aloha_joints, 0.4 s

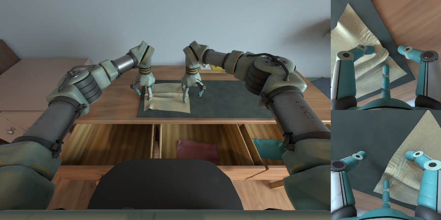R joints 89 16 -100 60 -120 101 105, 620 -135 895, 0 -7 -100, 3 100 -7, 93, tips 0 -54 147, 47 27 146, -48 28 146. L joints 81 11 -81 55 -144 115 93, 627 108 893, 0 8 -100, 4 100 8, 55, tips 0 38 145, 31 -18 144, -29 -16 144. Torso joints 364. Base. Head 0 50. Camera 102 0 1393, 63 0 -77, 0 -100 0
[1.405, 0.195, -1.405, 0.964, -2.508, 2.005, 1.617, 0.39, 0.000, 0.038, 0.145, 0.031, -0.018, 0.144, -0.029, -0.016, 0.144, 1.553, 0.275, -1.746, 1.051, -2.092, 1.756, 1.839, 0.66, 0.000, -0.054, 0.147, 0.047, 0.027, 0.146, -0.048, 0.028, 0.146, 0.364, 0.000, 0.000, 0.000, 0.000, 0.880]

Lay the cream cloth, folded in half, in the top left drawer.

[1.403, 0.182, -1.410, 0.956, -2.515, 2.001, 1.624, 0.60, 0.000, 0.048, 0.146, 0.047, -0.027, 0.147, -0.042, -0.025, 0.147, 1.548, 0.257, -1.754, 1.030, -2.093, 1.762, 1.836, 0.55, 0.000, -0.045, 0.146, 0.038, 0.022, 0.146, -0.039, 0.023, 0.146, 0.363, 0.000, 0.000, -0.001, 0.001, 0.880]
